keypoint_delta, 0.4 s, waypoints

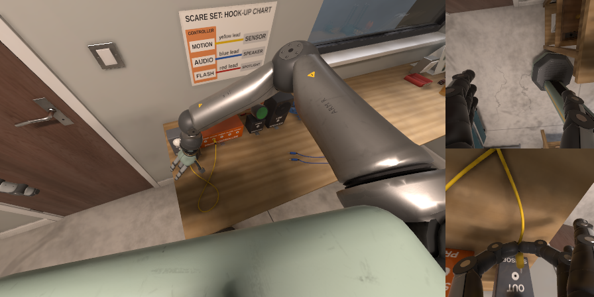R -154 611 340, -22 97 14, -73 -7 -68, 0, tips 0 -11 129, 23 84 143, 0 6 131, -23 77 145. L -503 324 97, 0 100 0, 99 0 17, 126, tips 0 76 145, 23 -74 147, 0 -74 147, -23 -74 147. Base. Head -10 55. Camera 661, 0 82 57, 100 0 0

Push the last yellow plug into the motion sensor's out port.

R469503506520501502514501511t500509494i500499500m500484490r500500500 L500500500500500501500500501 B500500500
